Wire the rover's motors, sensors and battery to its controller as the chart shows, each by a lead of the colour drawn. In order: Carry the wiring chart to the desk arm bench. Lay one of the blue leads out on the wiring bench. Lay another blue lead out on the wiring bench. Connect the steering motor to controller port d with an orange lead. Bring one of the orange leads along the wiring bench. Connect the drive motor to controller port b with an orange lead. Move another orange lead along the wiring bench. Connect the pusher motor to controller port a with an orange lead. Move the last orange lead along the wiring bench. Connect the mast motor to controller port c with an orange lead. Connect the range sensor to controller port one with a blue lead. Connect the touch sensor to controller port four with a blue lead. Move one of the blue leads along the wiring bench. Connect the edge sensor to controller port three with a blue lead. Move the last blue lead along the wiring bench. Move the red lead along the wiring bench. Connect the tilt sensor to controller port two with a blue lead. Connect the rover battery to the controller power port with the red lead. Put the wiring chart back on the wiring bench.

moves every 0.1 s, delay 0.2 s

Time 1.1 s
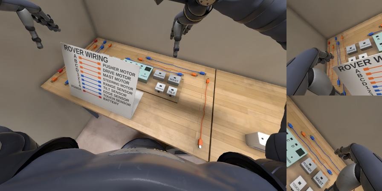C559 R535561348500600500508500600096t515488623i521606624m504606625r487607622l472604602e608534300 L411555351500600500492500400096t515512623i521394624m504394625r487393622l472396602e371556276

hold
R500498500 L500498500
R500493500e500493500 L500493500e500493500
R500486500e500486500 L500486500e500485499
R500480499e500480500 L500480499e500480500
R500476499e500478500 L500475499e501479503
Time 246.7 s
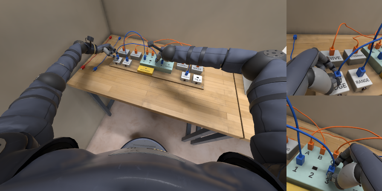C559 R527615391472592527536484592002t516536624i516560625m507545563r490543556l478542551e595555309 L455619405571568485471509405003t518466624i520441625m506455562r490457556l478458551e410580311

Rt498491501i496506500r500499506l500499504 Lt500502500i499497500
Rt499491501i498506500m500500502r500499505 Lt500503500i499497500
R501501500t499496500i498503500m500500502r500500504l500500502 Lt499505500i498496500m500501505r500502504l500501504
Ri499500500m500500502r500500505 Li499497500m500501506r500501504l500501503
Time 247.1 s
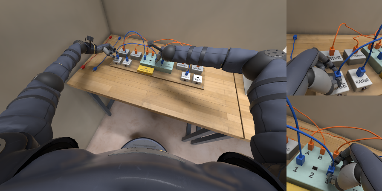C559 R527615391472592527536484592009t516530624i516565625m506544570r490540562l478540556e595555309 L455619405571568485471509405006t517468624i517438626m506455562r490457556l478458551e410580311

Rt500501500i500499500m500500502r500500505 Lt498503501m500501508r500502507l501502506
Rm500500502r500501505l500500501 Ll501500503
Rm500500502 Lm500499504r500501505l500500503
Rr500501502l501499501 Lm500500502r500500502l500500502
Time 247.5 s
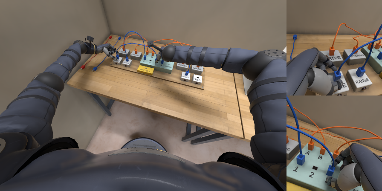C559 R527615391472592527536484592014t515527624i515567626m506544572r490539566l478540558e595555309 L455619405571568485471509405012t516473624i515433626m507457569r490459561l478460555e410580311

Lm500500502r500500502
Rr499501500 Lm500500502
Ll501500501
hold
Rr500501500
Rr500501499
hold
Ll500501500
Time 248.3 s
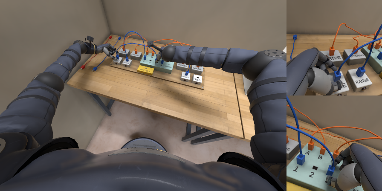C559 R527615391473592527536484592013t515527624i515567625m506543574r490540567l479539559e595555309 L455619405572568485471509405013t515473625i515433626m507456574r490460566l479460559e410580311

hold
Rr501500500
hold
R503498500501500500500t500497500i500502500 L494497501504500499500t500502500i500497500
R507493498503500500500 L482492503511500497500
R511491495507500498500 L476490498514500495500
R512492490513500496500e515499492 L479492488513500495500
R507495480514500495500 L483494477510498500500
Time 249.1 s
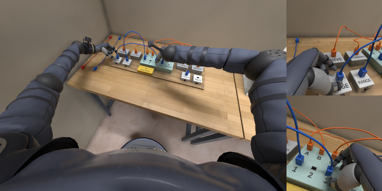C559 R528614390473592528536482592016t515525624i515568625m506544574r491540566l479539559e597554308 L451617405573568490471517406016t515475625i515431626m507456574r490460566l479461559e408581310

R496496469510499496500r499500500 L485493467505497505500
R489496461505498496500 L488492460501496509500
R486495456500498497500e503497498 L493492457498495512500e454476459
R488495453496497497500e503490499 L499491456497495514500
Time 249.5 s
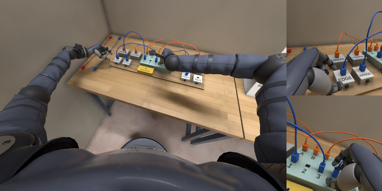C559 R530611383478587544534465587017t515524624i515569626m506544574r490540566l479539559e602555305 L443614397573569501473530409017t515475625i515431626m507456574r490460566l479461559e394585296

R499494454492496496500 L504490455496494515500
R513494457490495496500 L509490455495494516500
R527494461489495496500 L512489456495494515500
R536494465489495496500e536481470 L513490459496494515500e494487490
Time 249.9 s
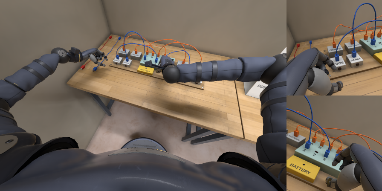C559 R527609363481590539528467590017t515524624i515569626m506544574r490540566l479539559e605553304 L441611378556582504476521405017t515475625i515431626m507456574r490460566l479461559e377572280

R541494468489495496500e538480463 L512492462496494514500e494488490
R543494470489495496500e538484457 L511492465496494513500
R545494472489495496500e536487452 L512492467496495513500
R545495474490496496500 L512493469496495513500
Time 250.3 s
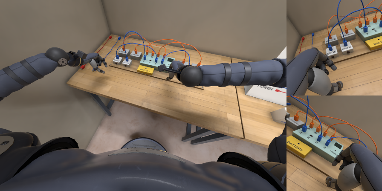C559 R541606347484596524520479596017t515524624i515569626m506544574r490540566l479539559e620546291 L445607360536593503481511402017t515475625i515431626m507456574r490460566l479461559e371562273

R542495477491496496500 L511494472497495512500
R538495480492496497500 L510494476497496510500
R533497483493497498500 L508496480497497508500
R525498488495498498500 L506497485498498506500
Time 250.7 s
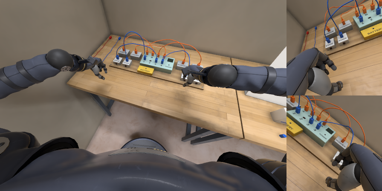C559 R560604335489599509513492599017t515524624i515569626m506544574r490540566l479539559e634543270 L449604346518598502488504401017t515475625i515431626m507456574r490460566l479461559e371561274

R513499494 L503499492
R503499499499499499500 L501500498499500501500
hold
hold
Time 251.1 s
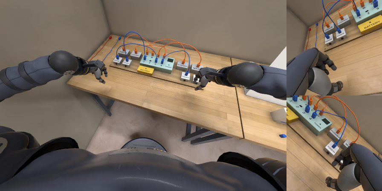C559 R571603329491600502509499600017t515524624i515569626m506544574r490540566l479539559e639544257 L451603339509600500492501400017t515475625i515431626m507456574r490460566l479461559e372562278

B500500501
B500500507
B500500517
B500500529
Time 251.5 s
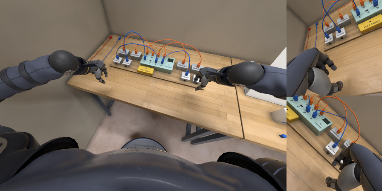C559 R571603329491600501508499600017t515524624i515569626m506544574r490540566l479539559e639544257 L451603339509600499492500400017t515475625i515431626m507456574r490460566l479461559e373562278

L498500500 B500500539
R499500500 B500500549
R499500500 L499500499 B500500557
B500500564
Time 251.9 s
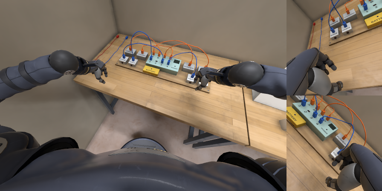C559 R571603329491600501508499600017t515524624i515569626m506544574r490540566l479539559e639544257 L451603339509600499492500400017t515475625i515431626m507456574r490460566l479461559e373562278

B500500569
B500500574
R499500500 B500500578
B500500579
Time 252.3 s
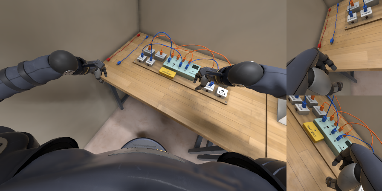C559 R571603329491600501508499600017t515524624i515569626m506544574r490540566l479539559e639544257 L451603339509600499492500400017t515475625i515431626m507456574r490460566l479461559e373562277

L499500499 B500500579
B500500578
B500500575
B500500570
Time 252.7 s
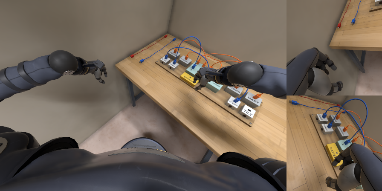C559 R571603329491600501508499600017t515524624i515569626m506544574r490540566l479539559e639544257 L451603339509600499492500400017t515475625i515431626m507456574r490460566l479461559e373562277

L501500500 B500500564
B500500557
R501499500 B500500549
B500500540
